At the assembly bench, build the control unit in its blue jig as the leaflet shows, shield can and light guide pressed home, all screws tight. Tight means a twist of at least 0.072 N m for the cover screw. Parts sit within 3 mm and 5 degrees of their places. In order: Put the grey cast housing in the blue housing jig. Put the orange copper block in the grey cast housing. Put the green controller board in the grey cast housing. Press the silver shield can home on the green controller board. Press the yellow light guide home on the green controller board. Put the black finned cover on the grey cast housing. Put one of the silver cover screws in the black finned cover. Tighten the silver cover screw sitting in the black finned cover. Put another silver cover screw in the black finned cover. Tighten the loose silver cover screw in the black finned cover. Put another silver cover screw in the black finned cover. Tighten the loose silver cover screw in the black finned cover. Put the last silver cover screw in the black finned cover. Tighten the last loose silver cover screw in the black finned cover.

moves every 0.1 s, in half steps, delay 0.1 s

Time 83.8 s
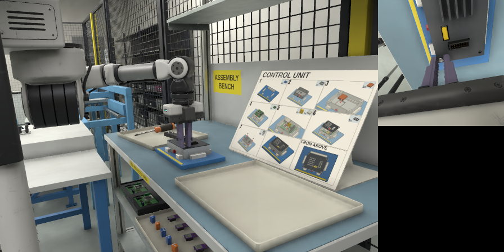C512 R496561465500600501576500565013e408507485

R500500500500378500500
R500500500500378500500
R500500500500378500500
R500500500500378500500
R500500500500378500500
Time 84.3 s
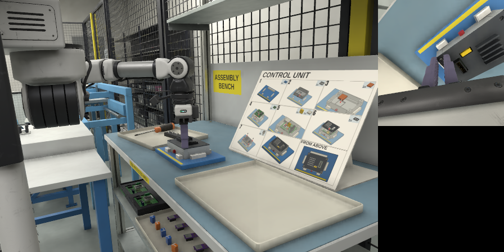C512 R496561465499600500475500597013e408501484

R500500500500378498500e496482496
R498500500500376498500
R498498500500376500500
R500500500500378500500
R502500500500378500500
